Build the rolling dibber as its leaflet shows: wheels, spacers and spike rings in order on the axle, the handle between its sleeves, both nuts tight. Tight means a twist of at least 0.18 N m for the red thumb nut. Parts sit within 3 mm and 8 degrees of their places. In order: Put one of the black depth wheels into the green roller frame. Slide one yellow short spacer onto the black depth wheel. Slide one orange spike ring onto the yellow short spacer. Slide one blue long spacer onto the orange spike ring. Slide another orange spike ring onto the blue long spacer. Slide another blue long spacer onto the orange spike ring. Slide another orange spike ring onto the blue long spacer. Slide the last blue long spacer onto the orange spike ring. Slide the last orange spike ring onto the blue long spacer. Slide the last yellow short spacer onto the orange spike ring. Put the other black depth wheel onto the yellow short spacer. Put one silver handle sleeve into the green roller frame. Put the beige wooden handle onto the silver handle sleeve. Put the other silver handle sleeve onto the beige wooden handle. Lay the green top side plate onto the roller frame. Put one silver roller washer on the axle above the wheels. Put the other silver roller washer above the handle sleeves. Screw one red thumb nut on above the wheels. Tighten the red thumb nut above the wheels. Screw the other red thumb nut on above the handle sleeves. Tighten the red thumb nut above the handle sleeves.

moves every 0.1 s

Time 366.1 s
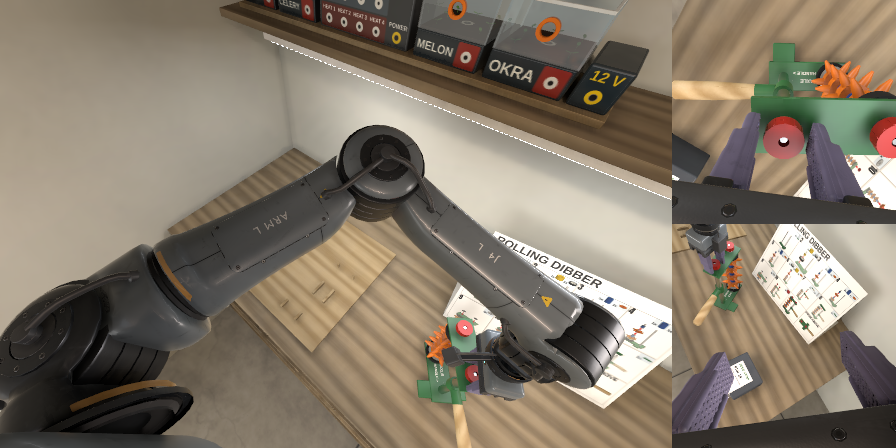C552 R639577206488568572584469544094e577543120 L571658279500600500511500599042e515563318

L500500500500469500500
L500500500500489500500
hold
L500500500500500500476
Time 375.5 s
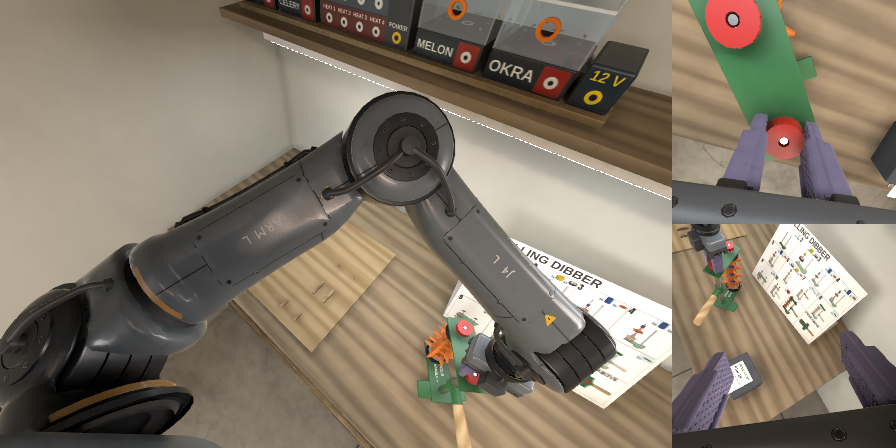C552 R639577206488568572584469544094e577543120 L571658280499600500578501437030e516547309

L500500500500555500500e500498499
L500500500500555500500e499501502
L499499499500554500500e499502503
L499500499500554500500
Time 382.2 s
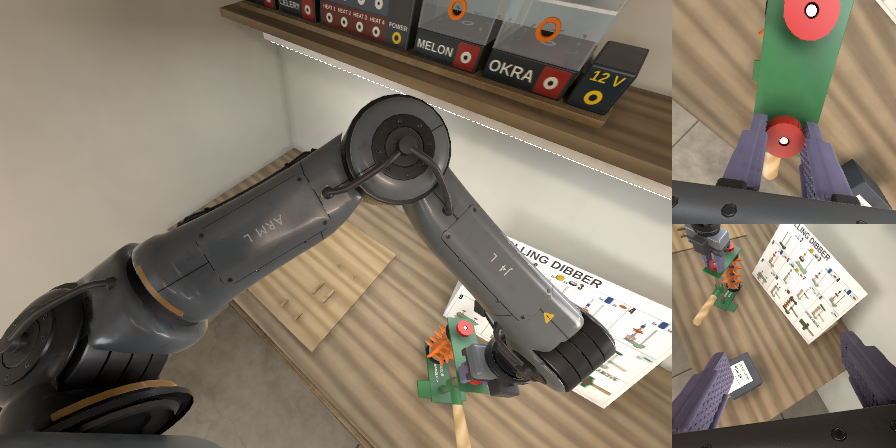C552 R639577206488569572584469544094e577543120 L571658280499600499599501483031e516549310

L500500501501555499500
L501500501500554500500e500497498
L501500501500548500500e500501501
L501500501500540499500e500501501
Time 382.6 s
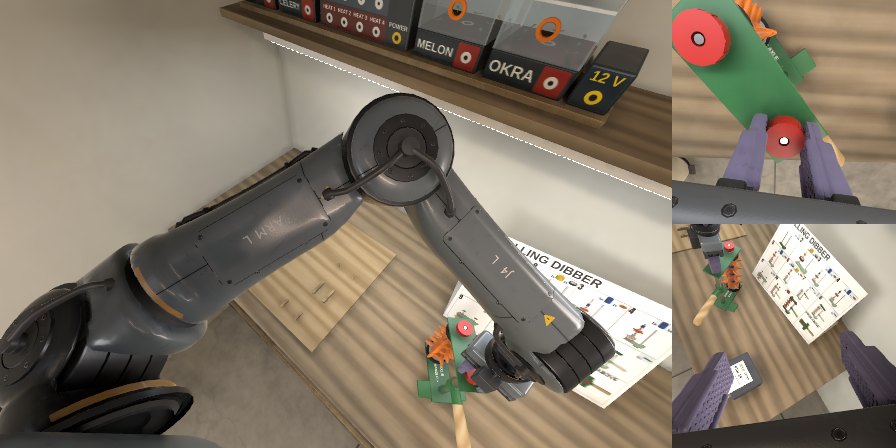C552 R639577206488569572584469544094e577543120 L571659280499600500565500424031e516548309

L500500501500533499500
L500500501500528499500e500499499
L500500501500524500500e500503502
L500500501500520500500
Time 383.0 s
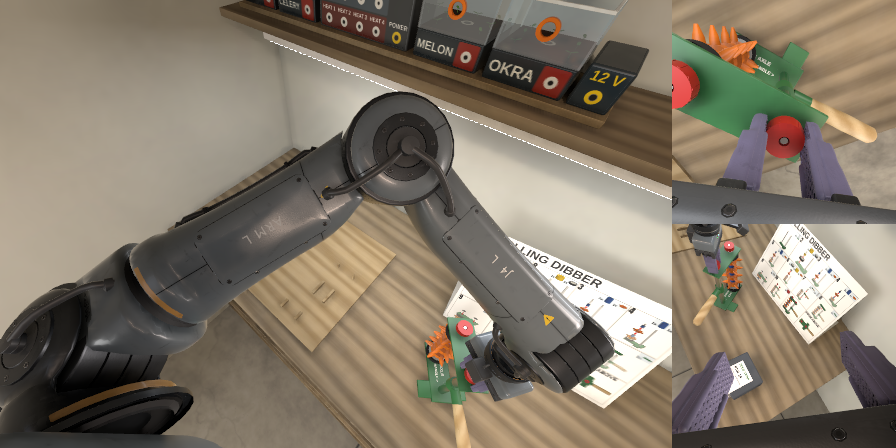C552 R639577206488569572584469544094e577543120 L572658280500600500522500403031e516547309

L500500501500518500500
L500500501500518500500e500500500
L500500501500518500500e500504503
L500500501500518500500
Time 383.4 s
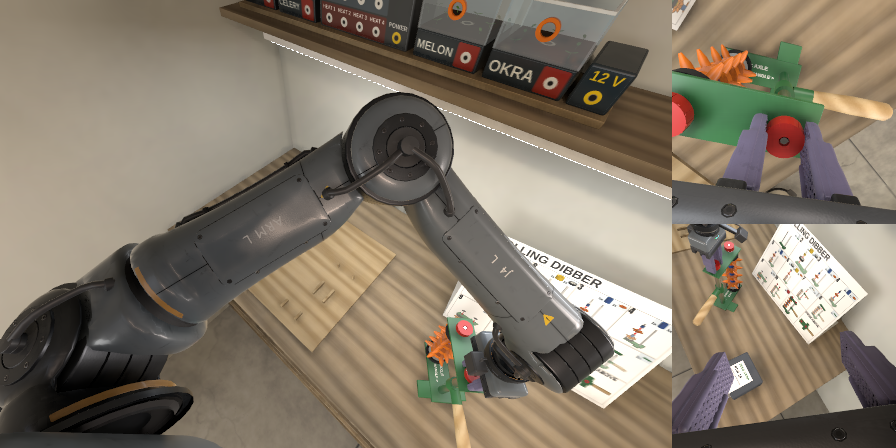C552 R639577206488569572584469544094e577543120 L572659280500600500495500400031e516548309

L500499501500518500500
L500499501500518500500e500500500
L500500501500518500500e499504504
L500500500500518500500
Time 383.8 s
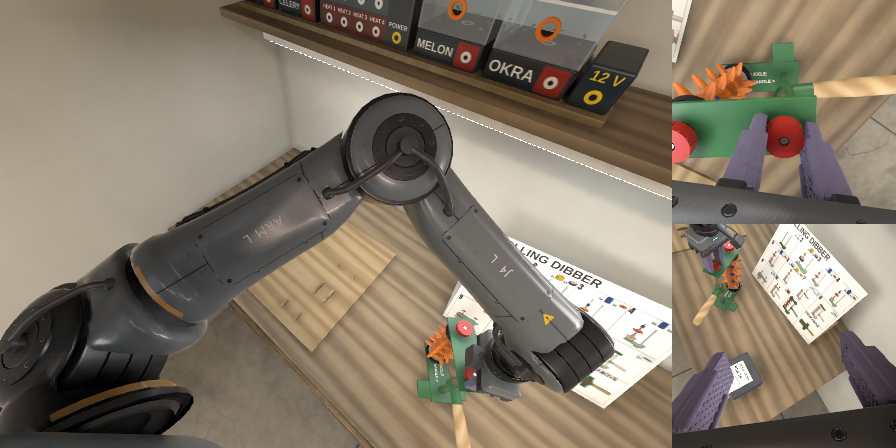C552 R639577206488569572584469544094e577543120 L572658280500600500471500404031e516548310

L500500500500518500500
L500500500500518500500
L500500500500514500500
L500500500500499500500
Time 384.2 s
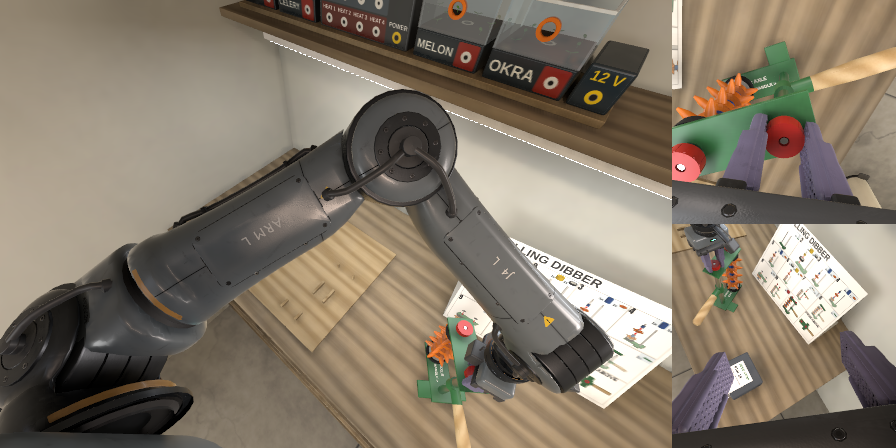C552 R639577206488568572584469544094e577543120 L572658280500600500449500414031e516546308

hold
hold
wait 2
L500500500500503500500
L500500500500507500500e500503502
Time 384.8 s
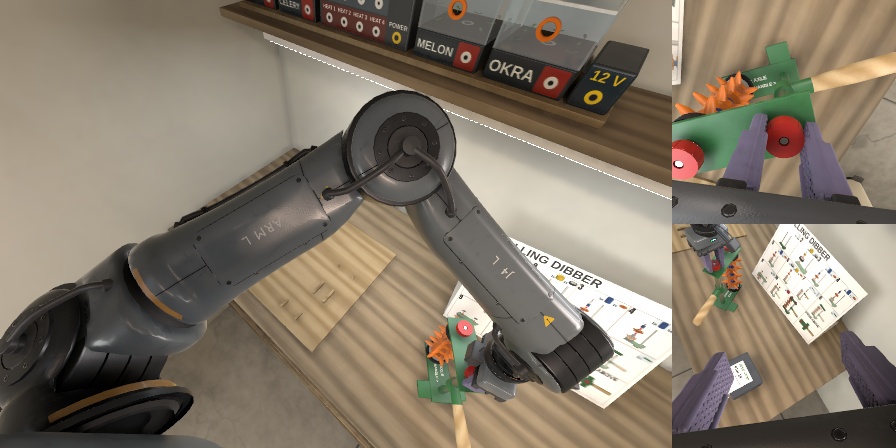C552 R639577206488568572584469544094e577543120 L572658280500600500452500412031e516547309

L500501500500510500500
L500501500500510500500e500503502
hold
L500501500500503500500
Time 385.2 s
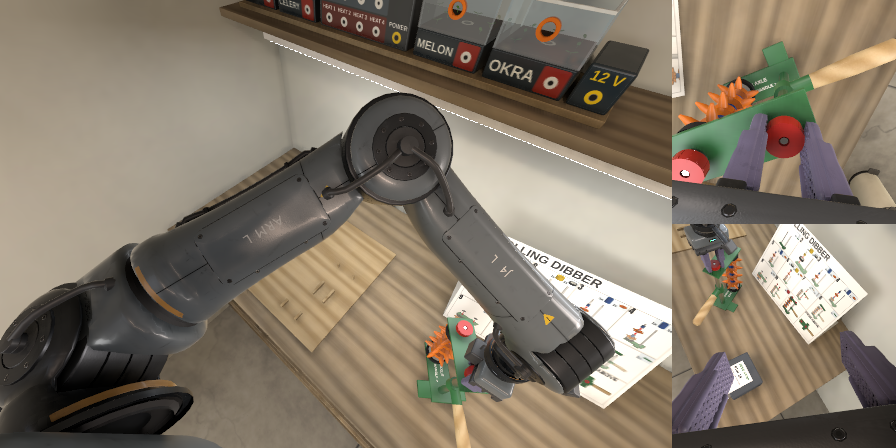C552 R639577206488568572584469544094e577543120 L572658280500600500442500418031e516548310

hold
hold
L500501500500501500517
hold
hold
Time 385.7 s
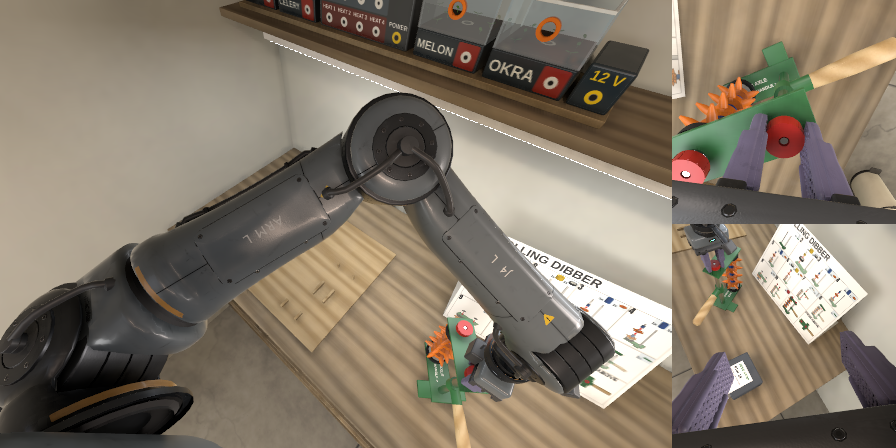C552 R639577206488568572584469544094e577543120 L572658280500600501441500419034e516548310

hold
hold
hold
L500491501
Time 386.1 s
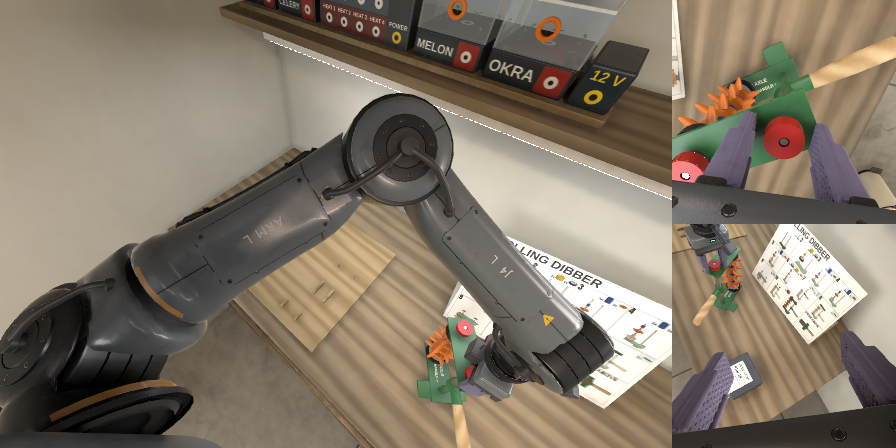C552 R639577206488568572584469544094e577543120 L572659280500600500441500419048e516548309

L499476501
L493468504500497500500
L483470507500493500500
L472478511500488500500
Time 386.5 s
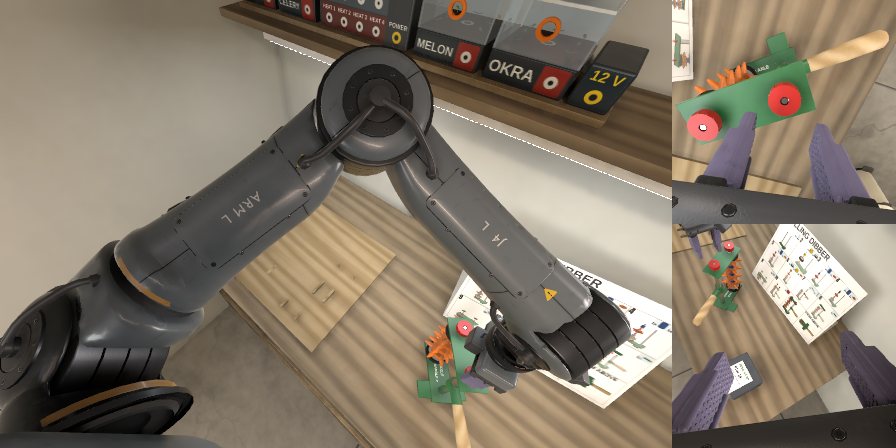C552 R639577206488568572584469544094e577543120 L567646282501600501447501415048e511540313

L463486516500484501500
L459490517500483501500
L459492517500483500500
L463494515500485500500
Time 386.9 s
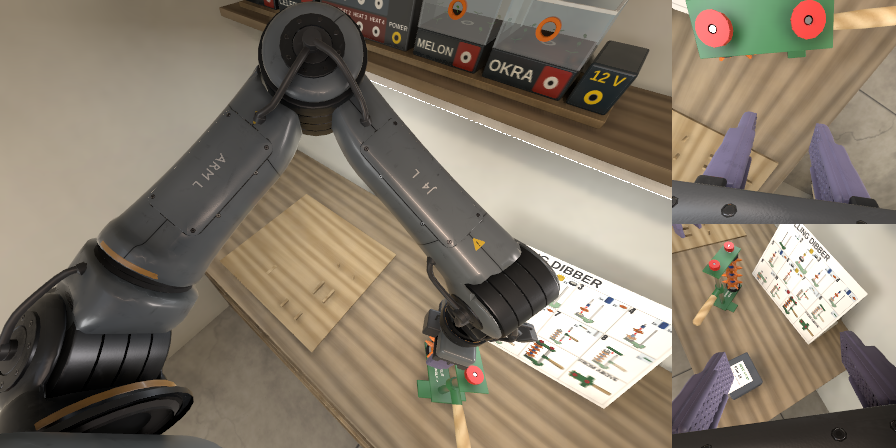C552 R639577206488568572584469544094e577543120 L549641289500600501471501404048e497536326

L470495513500487501500
L481496508500491501500
L491499503
L498500501
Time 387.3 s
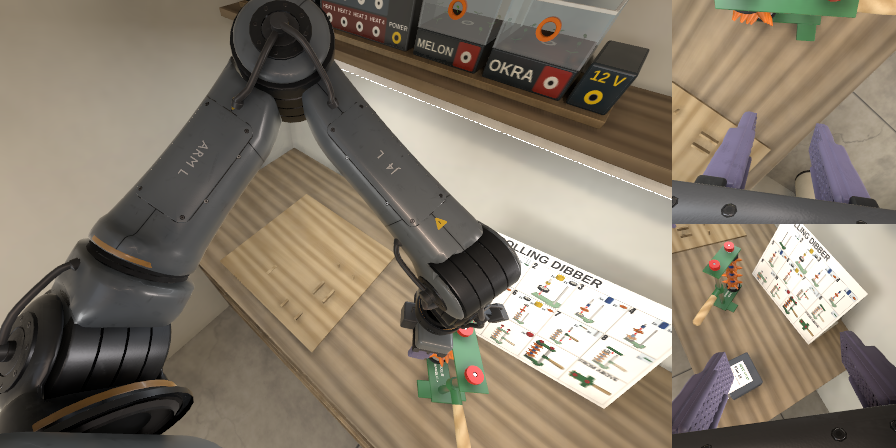C552 R639577206488568572584469544094e577543120 L542640292500600501481501402048e490535332

hold
hold
hold
hold
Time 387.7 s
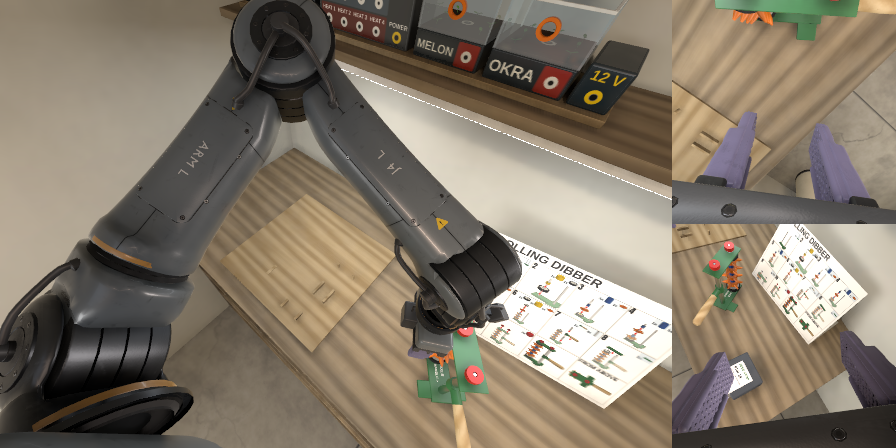C552 R639577206488568572584469544094e577543120 L542640292499600501481501402048e490535332

hold
hold
hold
hold
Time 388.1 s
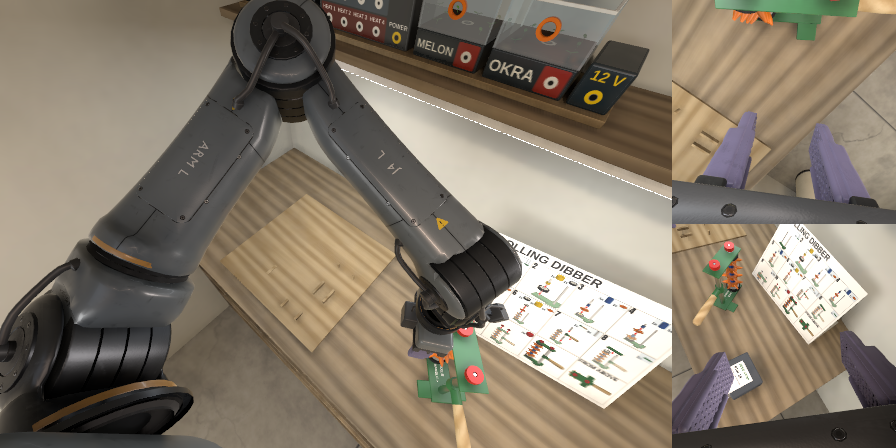C552 R639577206488568572584469544094e577543120 L542640292499600501481501402048e490535332

done
